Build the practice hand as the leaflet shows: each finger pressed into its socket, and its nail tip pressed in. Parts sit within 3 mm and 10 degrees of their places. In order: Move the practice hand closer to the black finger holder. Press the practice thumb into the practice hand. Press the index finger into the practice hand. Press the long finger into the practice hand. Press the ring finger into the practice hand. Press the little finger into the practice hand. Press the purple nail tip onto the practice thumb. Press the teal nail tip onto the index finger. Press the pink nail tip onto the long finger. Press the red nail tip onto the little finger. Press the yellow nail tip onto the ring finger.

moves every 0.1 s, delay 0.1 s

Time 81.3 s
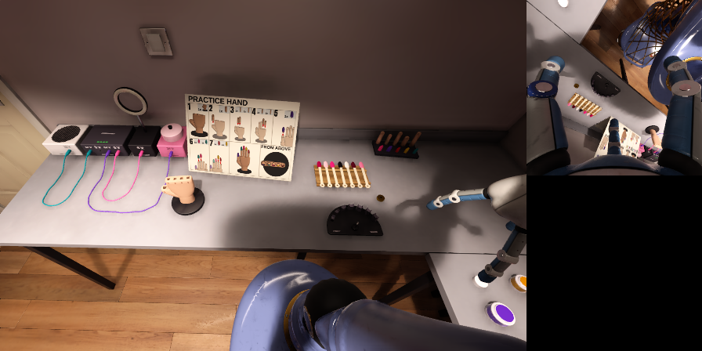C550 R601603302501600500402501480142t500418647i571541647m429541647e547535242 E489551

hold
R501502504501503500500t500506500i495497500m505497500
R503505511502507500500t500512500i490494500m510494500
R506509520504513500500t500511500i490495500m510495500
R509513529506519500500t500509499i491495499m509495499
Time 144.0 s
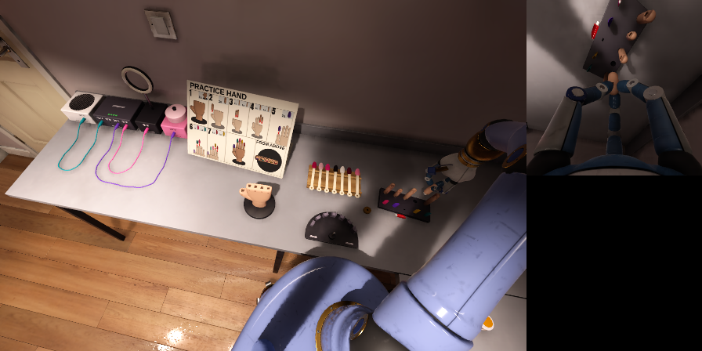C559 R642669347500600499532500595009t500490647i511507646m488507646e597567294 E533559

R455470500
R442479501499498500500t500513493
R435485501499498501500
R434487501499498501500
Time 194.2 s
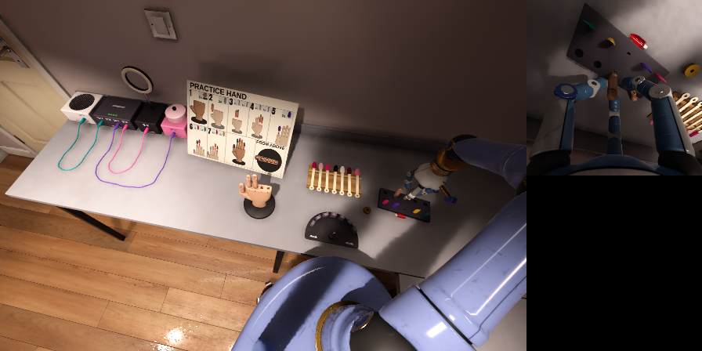C559 R634688349501600500403501526027t500478647i519511647m482511647e608576289 E533559

Rt500506500i495497500
Rt500506500i495497500m505497500
Rt500506500i495497500m505497500
Rt500506500i495497500m505497500
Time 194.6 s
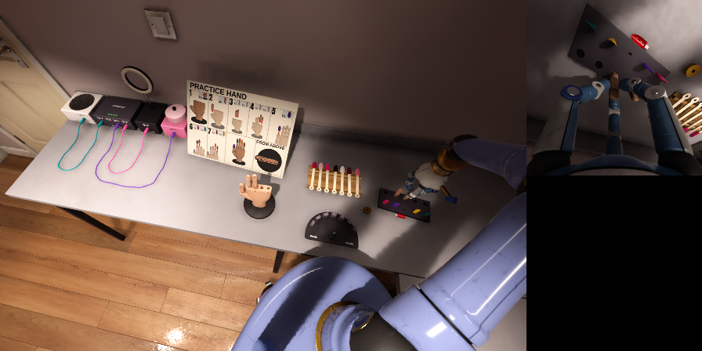C559 R634688349501600500403501526015t500485647i513508647m487508647e608576289 E533559

Rt500503498i496498498m503498498
Rt500505496i492496495m507495495
Rt500506496i492495494m509495494
Rm508495495
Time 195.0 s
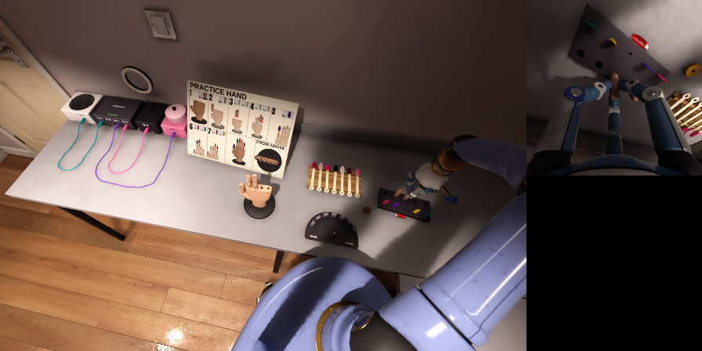C559 R634688349501600500403501526011t500487647i512507647m488507647e608576289 E533559

Ri493496496m508496496
Rt500507497i491495496m510495495
Rt500513494i484492491m516491490
R500498500t500517490i479489486m522488485
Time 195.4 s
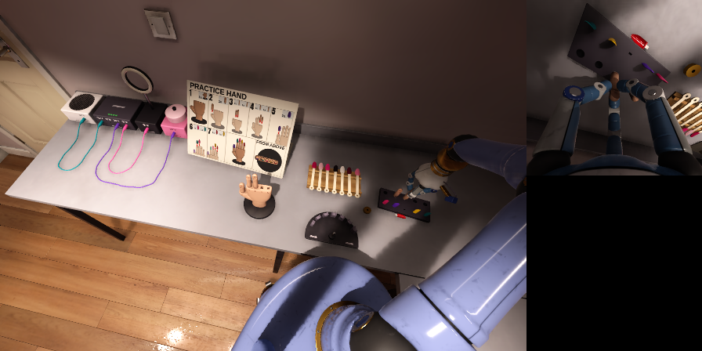C559 R634688349501600500403501526010t500487647i511506646m488507647e608576289 E533559

R500492500m522487485
R499484500t500516491
R499474501
R498465501t500515492m522487485
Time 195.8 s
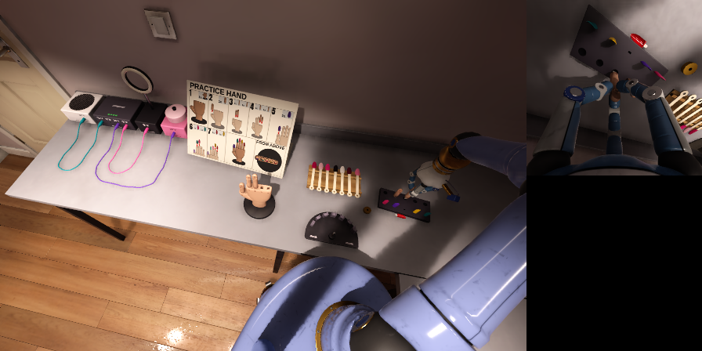C559 R634684350501600500403501526008t500489646i511506646m488507646e608574288 E533559

R494458500
R486456499
R466463498500499500500
R448470498499498501500
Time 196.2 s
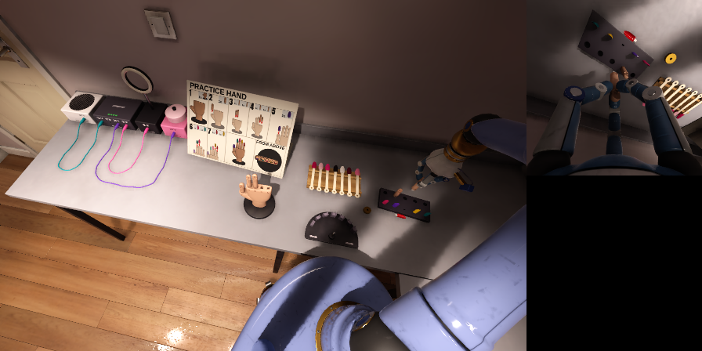C559 R631667350501600500403501526008t500489646i510506646m488507646e603564284 E533559

R439473498499498501500
R436474497
R435476497499499501500
R436478497499498501500e473480492
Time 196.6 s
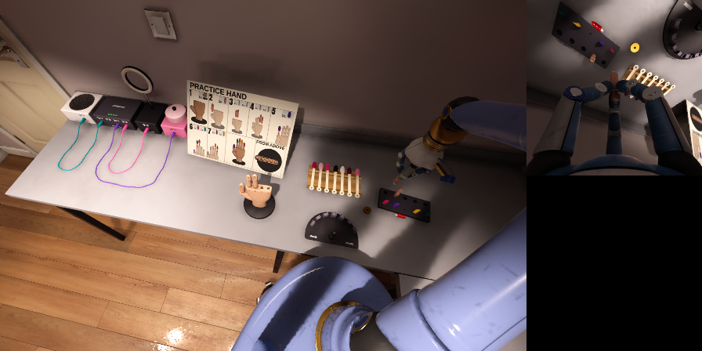C559 R606654348501600500403501524008t500489646i510506646m488507646e590549280 E533559

R437478498499498501500
R437477498499498501500
R436477498
R437477498499499501500
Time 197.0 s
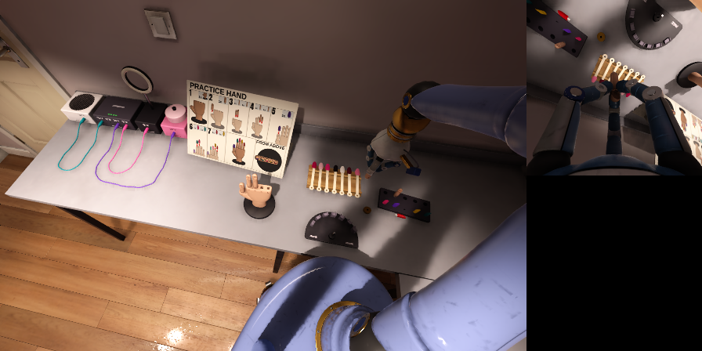C559 R578644347501600500402501521008t500489646i510506646m488507646e577540276 E533559

R437476498500498502500
R437476498i479490487
R437476499499498501500
R436477499
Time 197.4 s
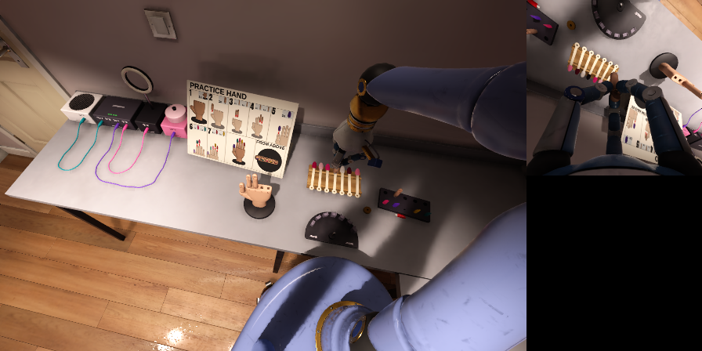C559 R550634345501600500402501519008t500489646i510506646m488507646e565536273 E533559

R436483498499499501500
R435488497500498501500
R439497498
R445506498500499501500
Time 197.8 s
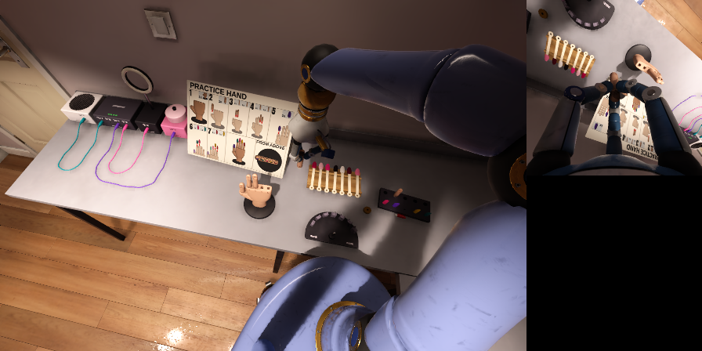C559 R522626344501600499401501516008t500489646i510506646m488507646e557536276 E533559

R456510498500499501500
R467510498500499501500
R480507499i479492487
R489505499
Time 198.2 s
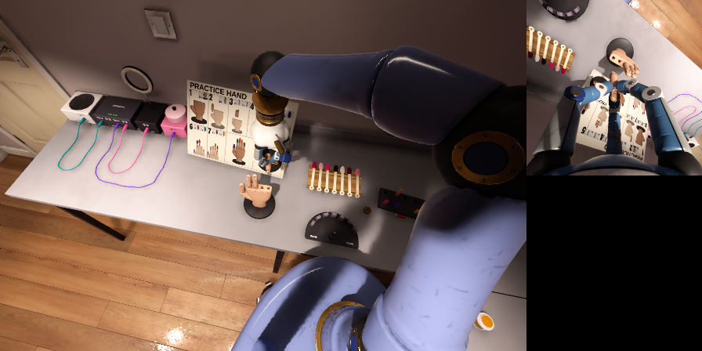C559 R502629343501600499401501515008t500489646i510506646m488507646e550539284 E533559

R495502499
hold
R501500500500500501500
hold
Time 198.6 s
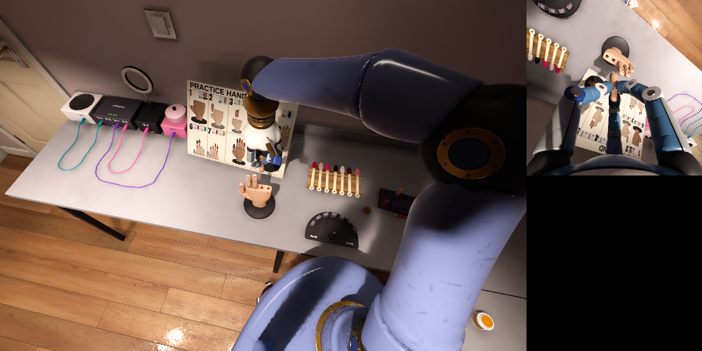C559 R499631342500600499401500515008t500489646i510506646m488507646e549540285 E533559

hold
hold
R501506500500499501500
R501514500501499503500
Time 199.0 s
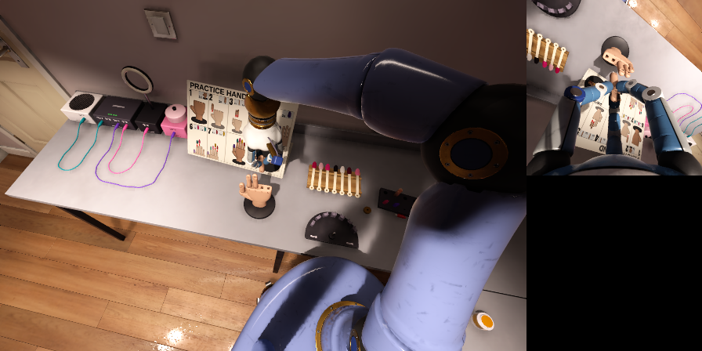C559 R499631342499600499401499515008t500489646i510506646m488507646e549540285 E533559

R502521500
R502525499
R501526500
R500526500t499514492m523487484
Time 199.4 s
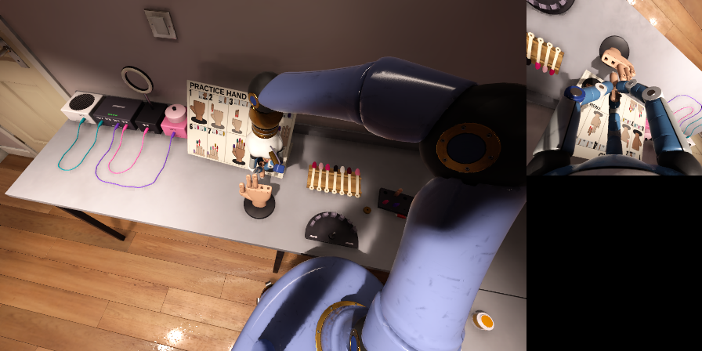C559 R499639342497600499401497514008t500489646i510506646m488507646e550542288 E533559

R500525500
R499522499
R499515499
R500509499
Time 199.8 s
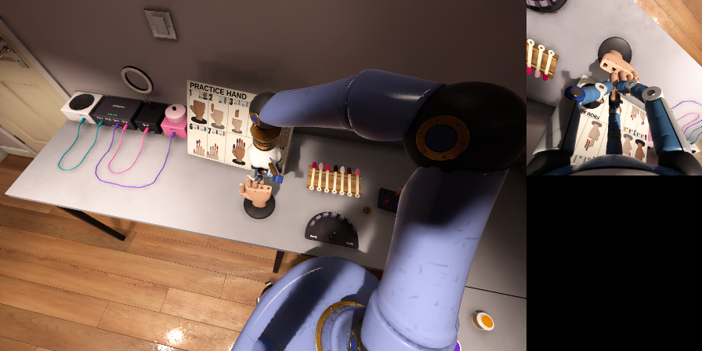C559 R499651342497600499401497514008t500489646i510506646m488507646e549545292 E533559

hold
hold
hold
R500500500
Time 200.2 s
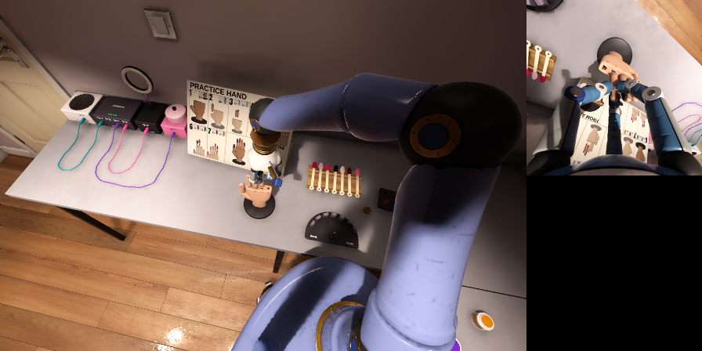C559 R499653342497600500401497514008t500489646i510506646m488507646e549546293 E533559

Rt499514493i480492488m524487484
Rt499514493
Rt499514493
Rt499514492
Rt499514492
R501501501t499514492
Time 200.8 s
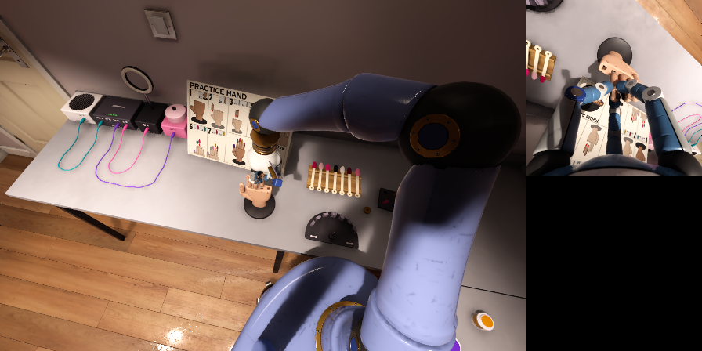C559 R499653342497600500401497514008t500489646i510506646m488507646e549546293 E533559

R501502501500499501500t499514492m524487483
R500503501t499514492
R500503500t499514492
R500503500t499514492
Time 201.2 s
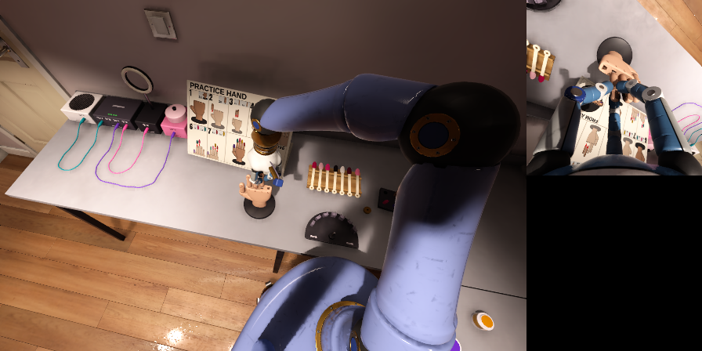C559 R499654343496600499401496513008t500490646i510506646m488507646e549547294 E533559

R501503500t498514492
Rt498513492
Rt498513492i480493488
R500501500t498513493
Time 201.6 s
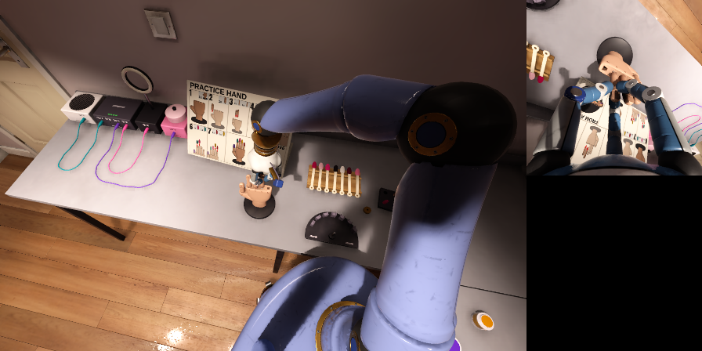C559 R499655343496600500401496513008t500490646i510506646m488507646e549547295 E533559

Rt498513493
Rt498513493
Rt498513493
Rt498513493
Rt498513493
Rt498513493
R500503499t498513493
R501504499t498513493
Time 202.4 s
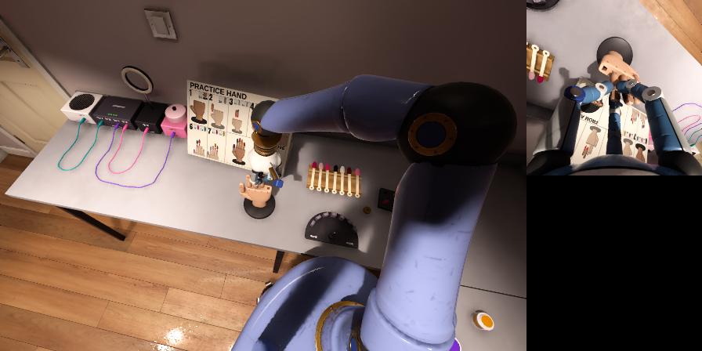C559 R499655343496600500401496513008t500489646i510506646m488507646e550547295 E533559

R501505500t498513493
R500505500t498513493
R500506499t498513493
R500508499t498513493i481493489
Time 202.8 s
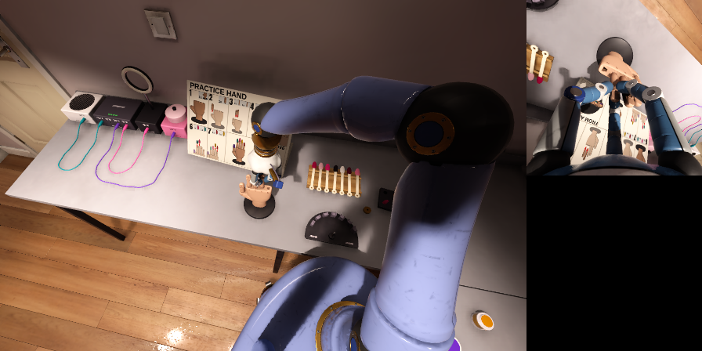C559 R499656343496600500401496513008t500489646i510506646m488507646e549547295 E533559

R500509499t498513493
R499508500t498513493
R500506500t498513493
Rt498513493m524487483
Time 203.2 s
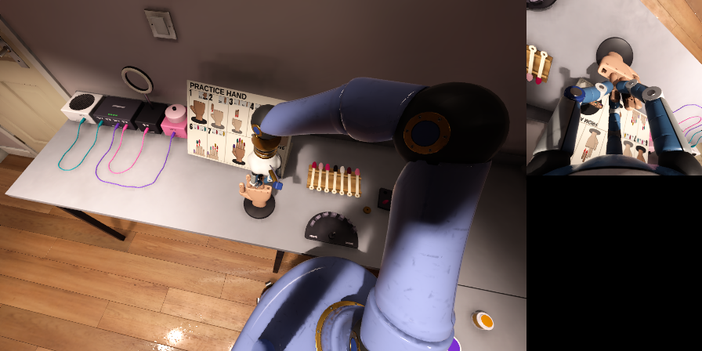C559 R499657343496600500401496513008t500489646i510506646m488507646e549548296 E533559

Rt498513493
Rt498513493
Rt498513493
Rt498513493
Rt498513493
R500503499t498513493
R500500500t498513493
R500498500t498513493
R500497500t498513493
Rt498513494
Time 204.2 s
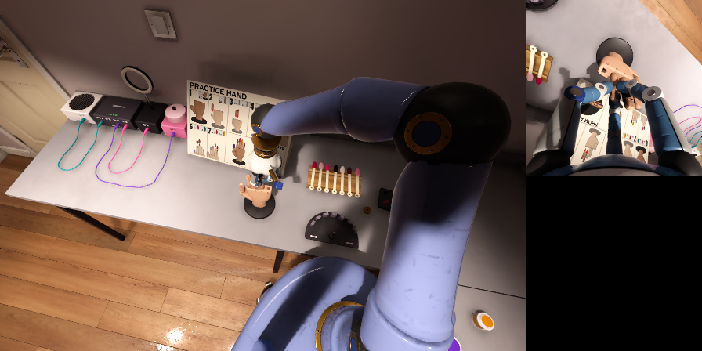C559 R499657342496600499401496513008t500489646i510506646m488507646e549547295 E533559

Rt498513494
Rt498513493
Rt498513493i481494489
Rt498513493
Rt498513493
R500500500t498513493
Rt498513493
Rt498513493
Rt498512493
Rt498511494i484494491m521489486
R500498500t499505498i493498497m509495495
Rt500499500i501500500m499500500
R500498500t500499500i501501500m499500500
Rt500498500i501501500m499501500
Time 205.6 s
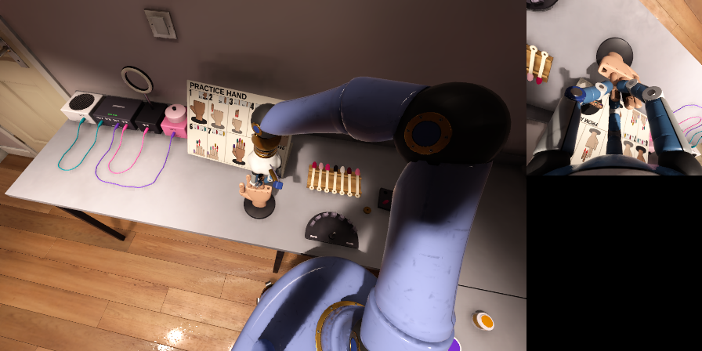C559 R499657342496600499401496513010t500488647i511507647m487508647e549547295 E533559

Rt500498499i501501499m499501499
Rt500495499i503502499m497502499
Rt500490500i508505500m492505500
Rt500490501i508505501
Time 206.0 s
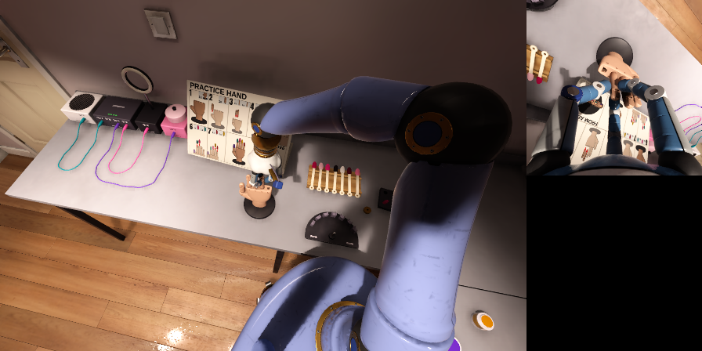C559 R499657342496600500401496513016t500485646i513508646m485509646e549547295 E533559

Rm495502501
hold
Ri502501500
hold
hold
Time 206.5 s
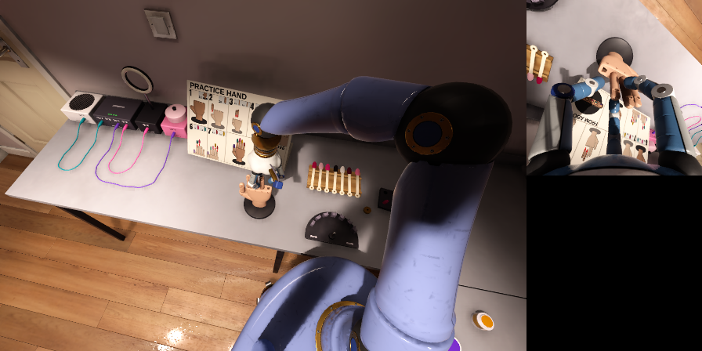C559 R499657342496600500401496513034t500475647i521513647m478512647e549547295 E533559

R500499499
hold
hold
hold
R500488500
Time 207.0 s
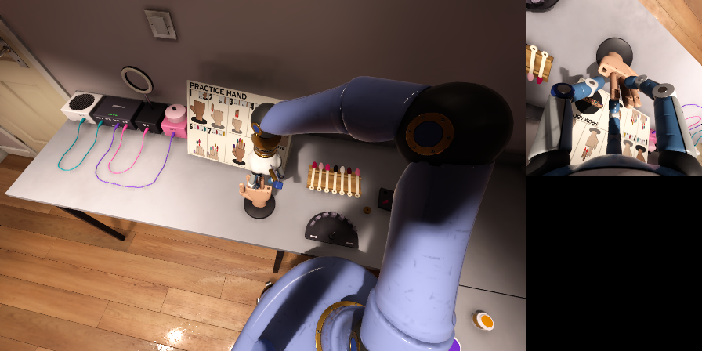C559 R499656342496600500401496513034t500475647i522513647m478512647e549547295 E533559

R502475500
R513466501500501499500
R528464502500502499500
R546475502500503499500
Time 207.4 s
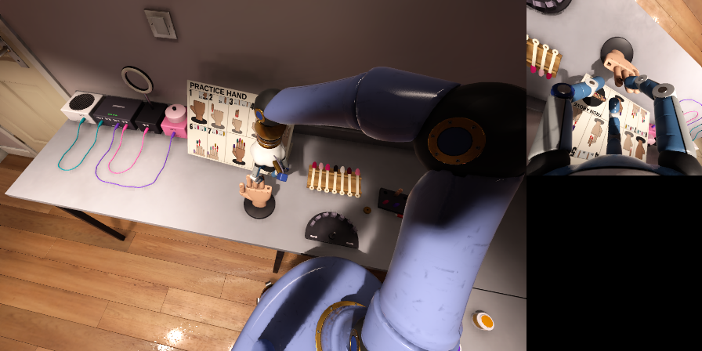C559 R503645343496600500401496514034t500475647i522513647m478512647e551543290 E533559

R561489503500504498500
R566502505500505497500
R565512505500505497500t500503500i497498500m504498500
R564520506500504498500t500504499i495497498m506497498
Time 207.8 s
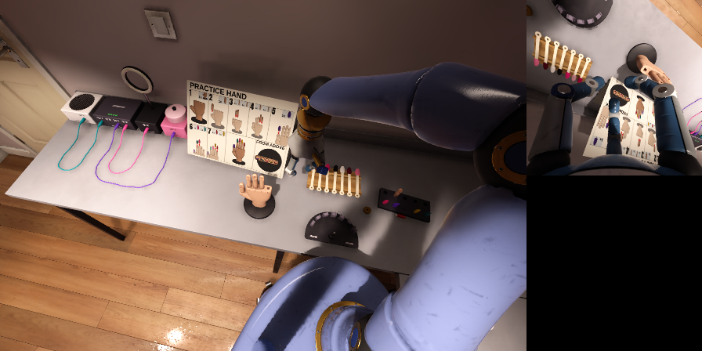C559 R529642345499600501402499520034t500475647i522513647m478512647e559538281 E533559

R562524506501504498500t500513495i485491493m516491492
R562527504501504497500t500503499i497498499m504498498
R563527502501505497500t500507497i491495496m509495496
R563526502501505497500t500495503i506503504m493504504
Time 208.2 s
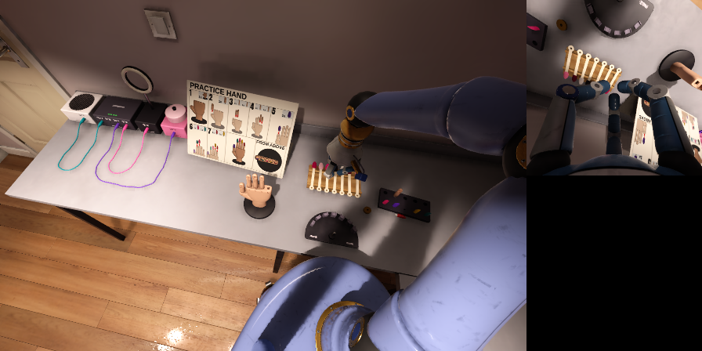C559 R557653347502600502404501526014t500484644i513508644m488507643e569541282 E533559

R563525502501504497500i506503503
R562525502501504498500
R562525503502504498500
R562526504502504497500t500499500
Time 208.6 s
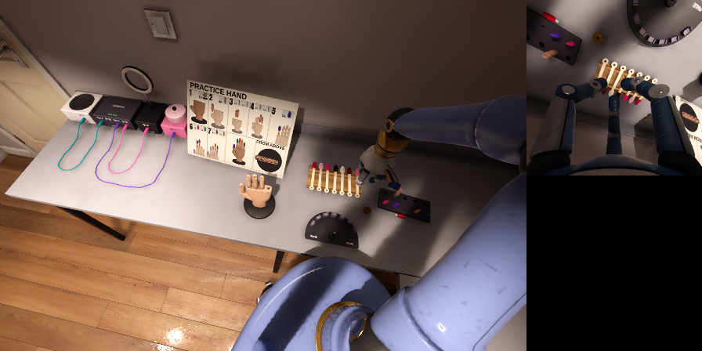C559 R585664348504600502406503533024t500480647i517510646m483510646e581547285 E533559

R561526505502505497500
R558525504502504497500
R553522504502504497500
R543517503
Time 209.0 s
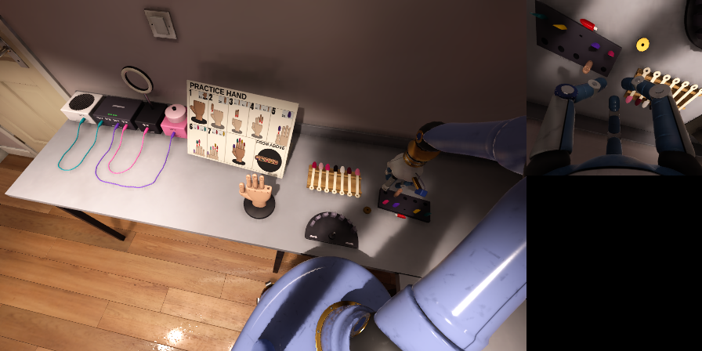C559 R611675350507600504408505539025t500479647i518510646m482510646e593557288 E533559

R531512502501502498500
R520507502
R511504501501501499500
R505502501
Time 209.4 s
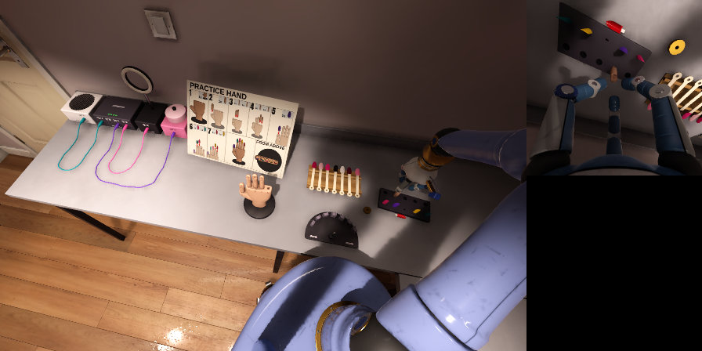C559 R624680351509600504409506541025t500479647i518510646m482510646e600565289 E533559

hold
hold
hold
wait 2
R498508500
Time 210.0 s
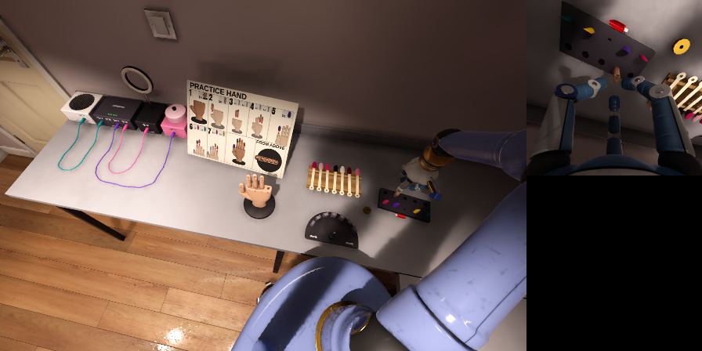C559 R625681352509599505409506542025t500479647i518510646m482510646e600565289 E533559

R497517500500500499500
R498521501
R501520501
R502516500
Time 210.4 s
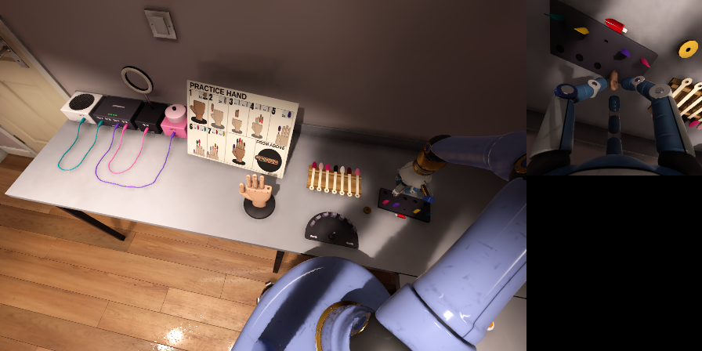C559 R624688352510599505409507542025t500479647i518510646m482510646e600568292 E533559

R501511500
R500506500
R500501500
hold
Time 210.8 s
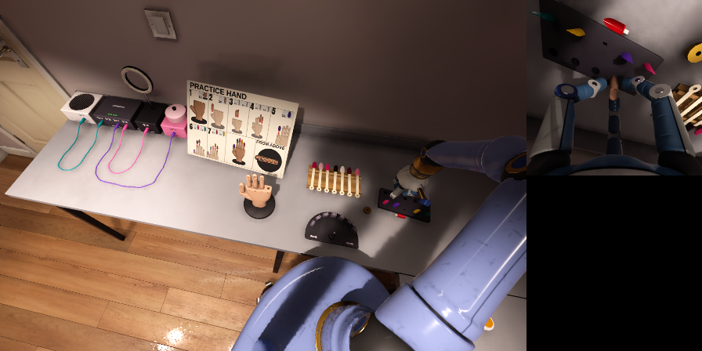C559 R624692352510599505409507542025t500479647i518510646m482510646e601572294 E533559

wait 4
R500499500
hold
hold
hold
Rt500505500i496498500m504498500
hold
Rt500505500i496498500m504498500
Rt500505500i496498500m504497500
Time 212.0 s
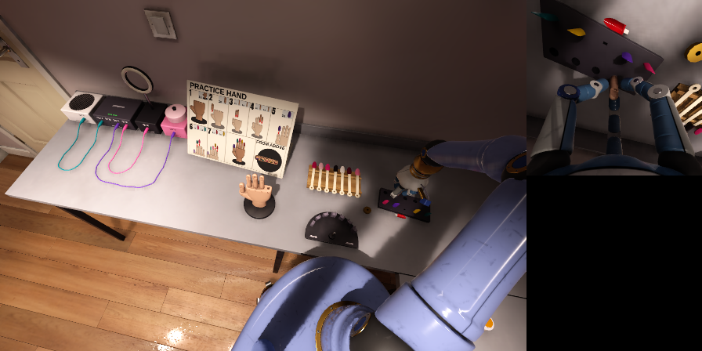C559 R624692352510599505409507542019t500483647i516509646m485509647e601572294 E533559

Rt500505500i496498500m504497500
Rt500505500i496498500m504497500
Rt500500499i496497500m501500500
Rt500503498i497498498m504498498
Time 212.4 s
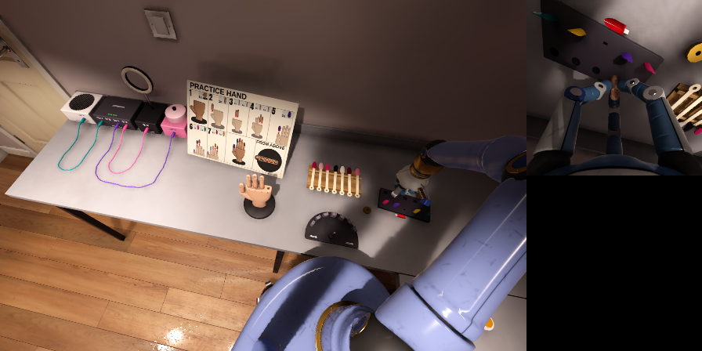C559 R624692352510599505409507542011t500487647i512507647m488507647e601572294 E533559

Rt500507496i493496495m508495495
Rt500507497i494497496
hold
Rm507496496
hold
Ri494497497
